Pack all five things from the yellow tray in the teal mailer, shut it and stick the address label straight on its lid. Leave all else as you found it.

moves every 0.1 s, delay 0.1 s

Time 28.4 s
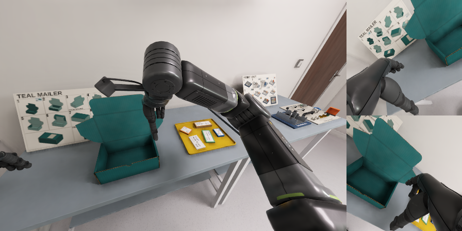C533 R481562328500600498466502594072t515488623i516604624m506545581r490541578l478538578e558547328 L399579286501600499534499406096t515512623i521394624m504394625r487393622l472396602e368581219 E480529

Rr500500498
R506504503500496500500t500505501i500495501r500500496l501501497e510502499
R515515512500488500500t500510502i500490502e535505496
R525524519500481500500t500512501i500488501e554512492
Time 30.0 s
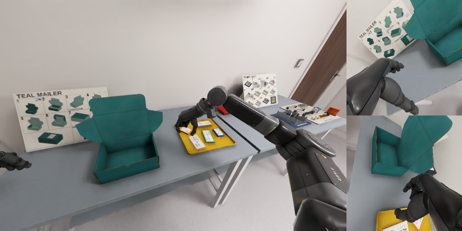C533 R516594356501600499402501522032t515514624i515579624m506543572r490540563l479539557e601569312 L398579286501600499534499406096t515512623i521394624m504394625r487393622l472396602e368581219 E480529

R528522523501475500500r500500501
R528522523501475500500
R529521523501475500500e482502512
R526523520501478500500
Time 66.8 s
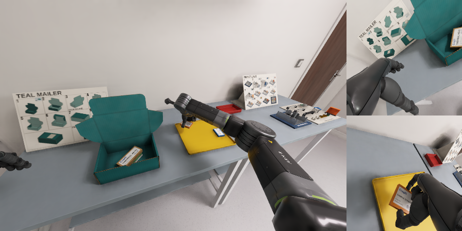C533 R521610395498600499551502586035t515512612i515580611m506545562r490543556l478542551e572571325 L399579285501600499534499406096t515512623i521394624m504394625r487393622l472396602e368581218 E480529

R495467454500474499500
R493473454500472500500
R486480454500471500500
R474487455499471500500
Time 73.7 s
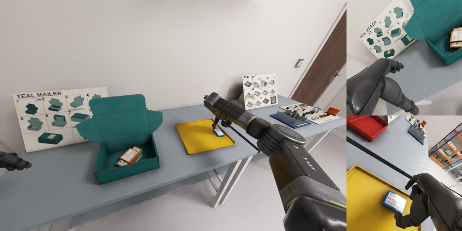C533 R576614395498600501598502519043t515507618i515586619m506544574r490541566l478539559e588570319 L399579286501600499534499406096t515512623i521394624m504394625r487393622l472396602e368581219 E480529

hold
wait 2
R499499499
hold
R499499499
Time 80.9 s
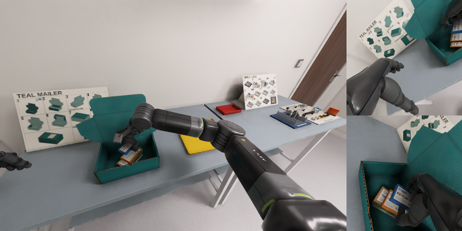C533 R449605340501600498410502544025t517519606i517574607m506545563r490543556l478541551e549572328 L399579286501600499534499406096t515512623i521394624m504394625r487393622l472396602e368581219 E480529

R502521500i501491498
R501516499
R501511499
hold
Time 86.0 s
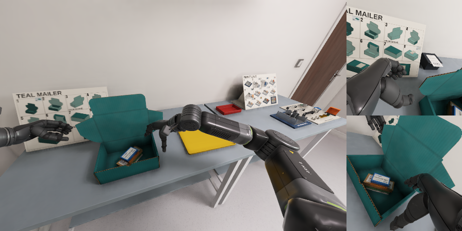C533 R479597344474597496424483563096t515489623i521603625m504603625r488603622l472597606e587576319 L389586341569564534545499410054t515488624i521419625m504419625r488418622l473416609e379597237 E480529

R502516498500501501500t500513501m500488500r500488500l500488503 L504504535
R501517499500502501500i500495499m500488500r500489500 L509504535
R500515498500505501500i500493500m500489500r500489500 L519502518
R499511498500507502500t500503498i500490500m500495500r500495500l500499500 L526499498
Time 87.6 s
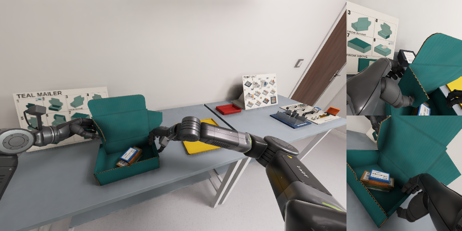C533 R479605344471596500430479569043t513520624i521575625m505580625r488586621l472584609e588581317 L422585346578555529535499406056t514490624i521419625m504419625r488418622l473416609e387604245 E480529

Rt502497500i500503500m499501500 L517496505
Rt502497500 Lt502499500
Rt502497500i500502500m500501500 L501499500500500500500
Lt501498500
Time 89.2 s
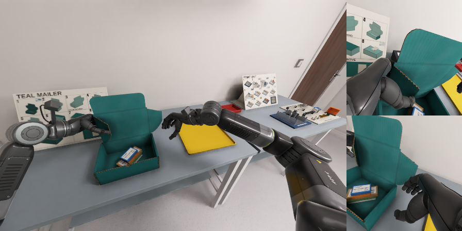C533 R494590356449585486452485586053t515512624i521581625m504581625r488582622l472584609e601575310 L427584351579555526531500405043t515492624i521433625m504434625r488433622l472429609e391603251 E480529

R509493529489511511500 Lt500489499i500504499m500501499r500505500l500507500
R505493532489511511500 Lt501474497i500513497m500504498r500503500
R502494533489511511500 Lt503462492i499519495m500507497r500505498
R501494531490511510500 Lt503468491i499517494m500508497r501508497
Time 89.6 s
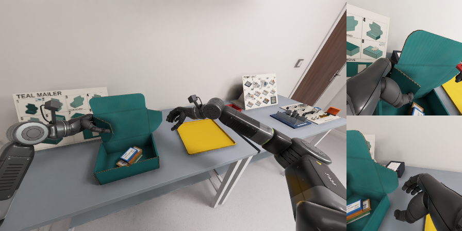C533 R497587368434573483467493594053t515512624i521581625m504581625r488582622l472584609e601576309 L427584351579555526531500405024t515477623i521438624m504437624r488438622l472436609e391603251 E480529

R500493527491510509500 Lt502477492i499519493m500510498r500504499l500502500
R499494519494507506500 Lt500490497i500518494m500509499l500507500
Lt500492498l500509500
R500498501500501501500 L500499498t500488496i498518494m501509498l500510500
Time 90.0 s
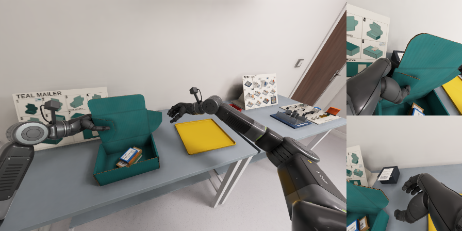C533 R497585378425564483479501598053t515512624i521581625m504581625r488582622l472584609e597578312 L427584351579555526532500405005t517466622i523447623m504446624r488443620l472441610e391603251 E480529

Lt500481493r500501500
Lt501475490i495516493m501507497r500502500
Lt501471487i494516491m500507496l502503499
Lt501478492i496514493m500505497l502502499
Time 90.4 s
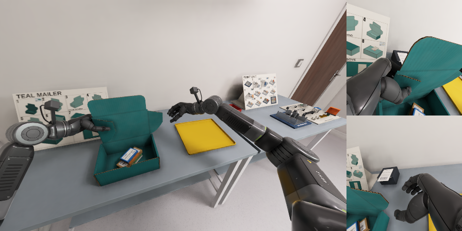C533 R497585379424563483479501598053t515512624i521581625m504581625r488582622l472584609e597578312 L427584351579555526532500405004t516468623i521449624m505448624r488444620l471448610e391603251 E480529

R499499499 Lm500506497r500501500l503502499
R498499498 Lt502476490i499517491m501507496r500502500
Lt500482494i497513494m500505498r500501500l501502499
Lm500505497l501501499
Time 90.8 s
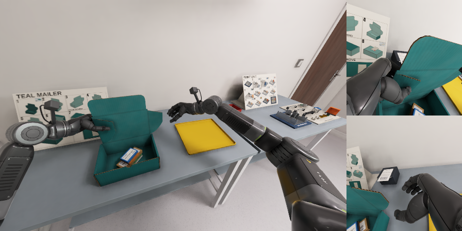C533 R496585379424563483479501598053t515512624i521581625m504581625r488582622l472584609e597578312 L427584351579555526531500405004t516468623i521449624m505448624r488446620l473448610e391603251 E480529

Lt501479492i498515492m500507496r500501500
Lt502475490i497517491m501508496r500502500
R499499501 Lt501482494i497513494m501506497r500501500
R493500510 L500501499r500501500
R486501520 L500503499l500501500
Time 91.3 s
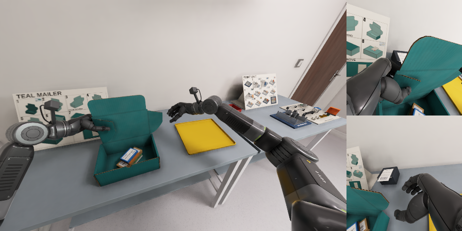C533 R496585379424563483479501598053t515512624i521581625m504581625r488582622l472584609e596578312 L427584351579555526531500405004t517468623i524450624m505448624r488447621l473448609e391603251 E480529

R479502527500499500500e470500518 L500505499l499500500
R475503526 L500506499t499478492i494514493m500506497r500502500
R473503510 Lt499474490i493516491m500507496r501502499l500501500
R474502492 L500506500t500472488i496518490m500508495r501503499l501501500
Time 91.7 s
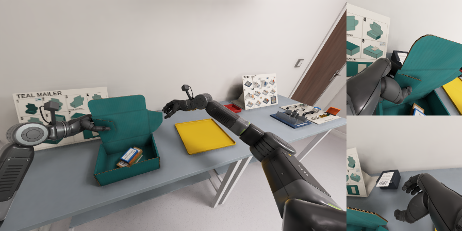C533 R487586389425563482478501597053t515512624i521581625m504581625r488582622l472584609e585578319 L427584351580554527532500405004t518468623i520449624m505449624r487448621l473448609e391603251 E480529

R485500477 L501506499499500500500m500509495
R498500471 L501506499t500469487i498521490m500512495
R506500467500501500500 Lt499469487
R504499466499501501500
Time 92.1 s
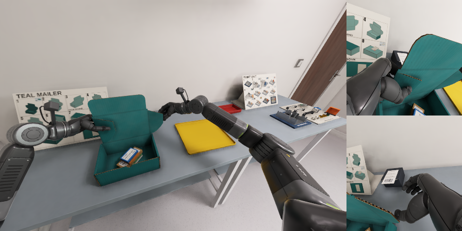C533 R483587381425563483478501598052t515514624i521581625m504581625r488582622l472584609e585580319 L427584351580554527531500405003t518469623i521450624m508450624r488449621l474449609e391603251 E480529

R499496466499501503500
R493495468499500505500t501497500
R483493475499498507500e501503498
R475491483498496508500t502496500e491504504
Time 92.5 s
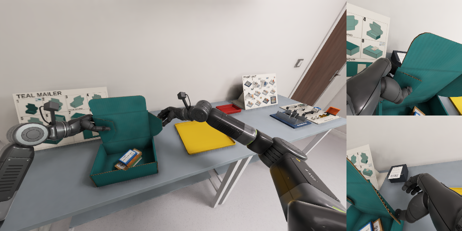C533 R482586368421559483479501598051t513515624i521581625m504581625r488582622l472584609e592581315 L427584352580554526531500405003t518469623i521451625m508450624r488448621l474448609e391603251 E480529

R469489490497494510500t503495500e483506507 Lt499468486m497512493l501503499
R467489494497493511500e479509508
R467489494497494511500t506497500e478509508 L501504499
R468491491497494510500 L501503499t498469487r500503499l502503499
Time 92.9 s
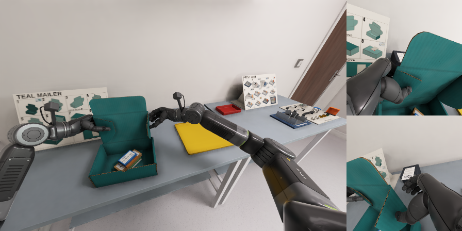C533 R470582364416548474471501596056t512510624i521581625m504581625r488582622l472584609e586583317 L427584352580554526531500405003t518469623i521450625m504450625r488448621l473448609e391604251 E480529

R471493489498495508500t506501501 L501501498
R475495490498496507500t505502501 L501499498
R485497493t503504501 Lm501513492
Rt501504500 L501499498
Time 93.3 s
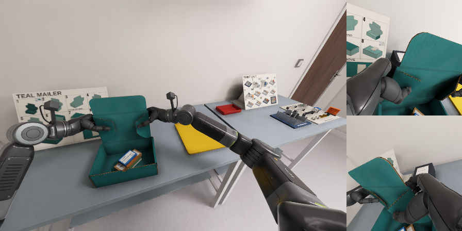C533 R460579360413537466464501593057t518509625i521581625m504581625r488582622l472584609e579587319 L427584351580554526531500405003t516469623i520450625m504450625r488449621l474448609e391603251 E480529

R500498499t500504500
Rt500504500
Rt499504500 Lm499514491r500503499
hold
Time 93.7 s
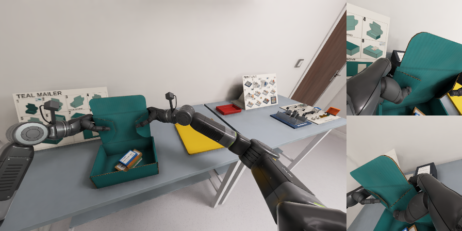C533 R459579359413537467464501593054t517511625i521581625m504581625r488582622l472584609e578587319 L427584351580554526531499405003t517469623i520450625m506450624r488449621l474449609e391603251 E480529

Rt499503500
R501499500
Lt498469487r501504498l502501499
hold
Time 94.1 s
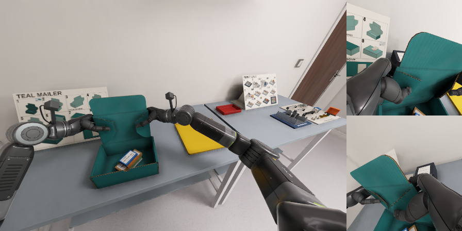C533 R459579359413537467464501593053t516513625i521581625m504581625r488582622l472584609e578587319 L427584351580554526531500405003t516469623i520450625m504450624r487449621l474449609e391603251 E480529

Rt499502499
Lm501514491r501503499l500499500
Rt498501499
Lt497473490i499518491m501513491r500502499l499499500
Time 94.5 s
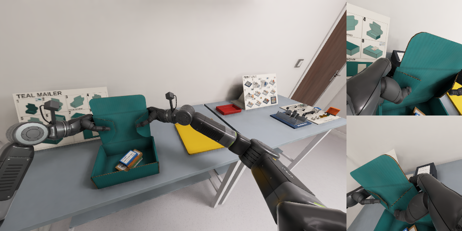C533 R459579360413537467464501593053t516513624i521581625m504581625r488582622l472584609e578587319 L427584351580554526531499405003t516469623i520450625m504450624r488450621l475449609e391603251 E480529

Rt499501500i500495500m500495500r500495500l500496500 Lt498486496i499509496m501507496r500501499
Lt501500500i501500500m501500500r500500499l500501500
Ri500495500m500495500r500495500l500496500 Lt500501500i501499500m500499500r500499500l501500500
Ri500495500m500495500r500495500l500496500 Lt500501500i500499500m500499500r500498500l501498500
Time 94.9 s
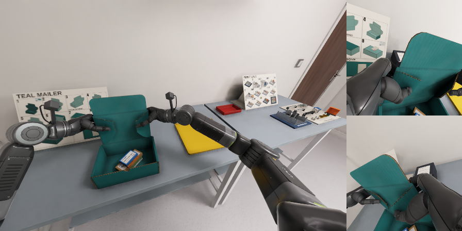C533 R459579360413537467464501593049t515512624i521576625m504576625r488578622l472580609e578587319 L427584351580554526531499405006t517470624i521449625m505449625r488449621l474449609e391603251 E480529

Ri500495500m500495500r500495500l500496500 Lt499501499i500498499m500498499r500498500l501497500
Rt500501500i500496500m500495500r500495500l500496500 Lt500502500i500498500m500497500r500497500l500497500
R500499500i500496500m500495500r500495500l500496500 L500499499t499507500i500483501m500487500r500492500l500491500
Ri500496500m500496500r500495500l500496500 Lt499513500i500481499m500482500r500487500l498481501
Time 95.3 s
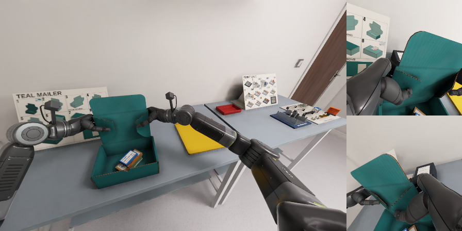C533 R459579360413537467464501593043t515513624i521571625m504570625r488572622l472575609e578587319 L428584351580555526531499405013t516473623i521445625m504446625r488446621l475445609e391603251 E480529

R500499499i500496500m500495500r500495500l500495500 Lt499519500i500477498m500481500r500483501l498478501
Ri500501500m500495500r500495500l500495500 Lt499523500i500483500m500484501r500482501l499481500
Rm500495500r500495500l500495500 Lt499520499i500488501m500486501r500481501l499485499
Rt501516499i500493499m500498499l500495500 Lt500514499
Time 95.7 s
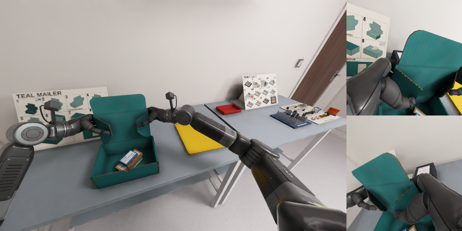C533 R459579360413537467464501593040t515512624i521569625m504565626r488565622l472569609e578587319 L427584351580555526531499405062t515497624i521419625m504422625r488425622l473420610e391603251 E480529

Rt503531494i500485496m500495497 Lt501506499
Rt504540489i500480494m500491496r500498500 Lt502500500
Rt502527491i499483494m500493497 Lt501496500
Rt501517494i499481493m500490498r500496500l501495500 Lt500494501
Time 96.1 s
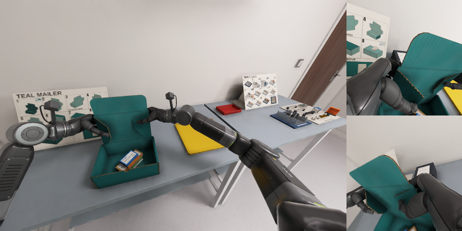C533 R459579360413537467465501593006t517538620i521559623m504559623r488562622l472565609e578587319 L427584351580555526531499405075t515506623i521415625m504416625r488415622l472413609e391603251 E480529

Rt501517493i499478492m500490498r500493500l501492500 Lt500493501
Rt501519492i499478491m500489497r500492500l500491500 Lt500493501
Rt502523490i500478491m501489497r500493500l500493500 Lt500493501
Rt503525489i501478490m501489496r500494500l500495500 Lt500494500
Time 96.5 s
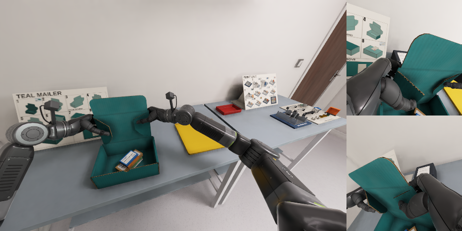C533 R459579360413537467465500594005t515536622i519556624m504556624r488556622l472557610e578587319 L427584351580555526531499405069t515500624i521415625m504416625r488415622l472413609e391603251 E480529

Rt502527488i500478490m501489495r500494497l500496500 Lt500495500
Rr501494497 Lt500496500
hold
hold
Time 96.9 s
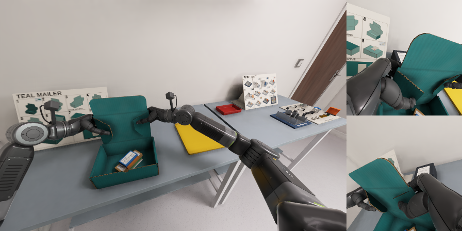C533 R459579360413537467464500593004t516534623i520554624m504553624r488552622l472551610e578587319 L427584351580555526532499405064t515495624i521415625m504416625r488415622l472413609e391603251 E480529

Ri499480490r500496498 L500499498
R499500499 L500499497t500497501
L498499495
R498499499 L494499493
L486497490t500499500
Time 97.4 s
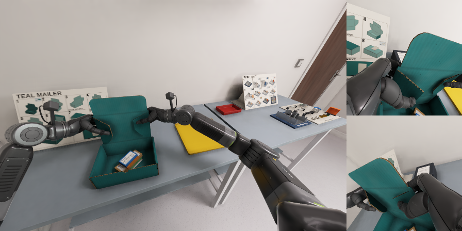C533 R459579360413537467464501593004t516534623i522554624m504553624r487552621l472551610e578587319 L427584350580555526532499405063t515494625i521415625m504416625r488415622l472413609e391603250 E480529

R499499500 L475494489
L462489488t499500500
Rt500529487i497481491m501490495 L453485488t500502500
L455481492499500503500t500501500
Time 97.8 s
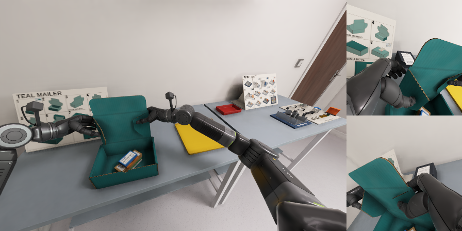C533 R459579360413537467464501593004t517534623i523554624m504553624r487552621l472551610e578587319 L418582347580555526532499405062t515493625i521415625m504416625r488415622l472413609e387602247 E480529

L467478500497501509500t500499500
R500500499 L481476509495501515500t500497500
Ri499480490m500489494 L490475515495501518500
L496474519494501519500
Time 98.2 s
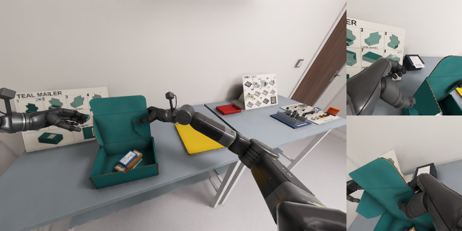C533 R459579361413537467465501593004t516534623i521554625m504553624r487552621l472551610e578587319 L403575346574564523531499405062t515493625i521415625m504416625r488415622l473413609e383591249 E480529

L500474521494501519500
L504474521494501519500
Rt500528487m503488493 L507477519494501519500
L516478519495501516500
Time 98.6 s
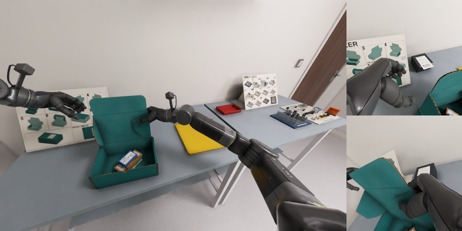C533 R459579360413537467464500593004t515534623i520554625m502553624r487552621l472551610e578587319 L402565354555582516529499404061t515491625i521415625m504416625r488415622l473413609e385574262 E480529

L527479522497500511500
L540482523
L549487520500500502500
L554490516
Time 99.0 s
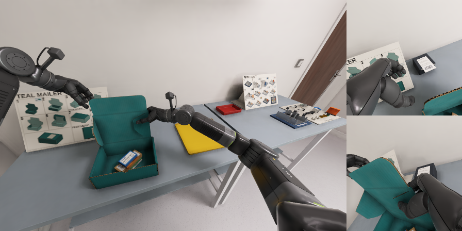C533 R459579360413537467464500593004t516534623i520554625m505553624r487552621l472551610e578587319 L411558363541590511529498404061t515491625i521415625m504416625r488415622l473413609e394561272 E480529

L555492514
L555491514e528489517
Rt499528488r501497499 L555492514e529488515
L550493513
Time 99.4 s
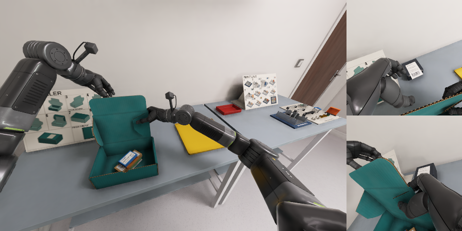C533 R459579360413537467464500593004t516534623i520554625m505553624r487552621l472551610e578587319 L430555369541591511528498404061t515491625i521415625m504416625r488415622l473413609e405557280 E480529

L541495510
L527496507
Ri500481491m500487492 L513497503
hold
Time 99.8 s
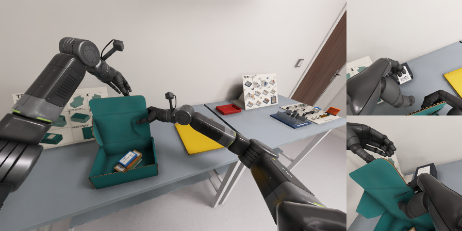C533 R459579360413537467464500593004t515534623i520553625m505553624r488552622l472551610e577587319 L449553374541591511528499404061t515491625i521415625m504416625r488415622l473413609e416553284 E480529

hold
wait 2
L499499498
Rt498528488m501487491 L498499498
hold
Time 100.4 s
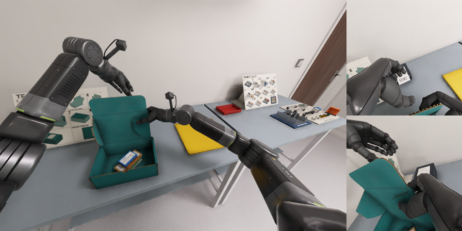C533 R459579360413537467464500593004t515534623i520553625m504553624r488552622l472551610e577587319 L450552375541591511528499404061t515491625i521415625m504416625r488415622l473413609e416553285 E480529

hold
hold
R500502499 L503500488497502499500
R500503498 L507501477494504498500
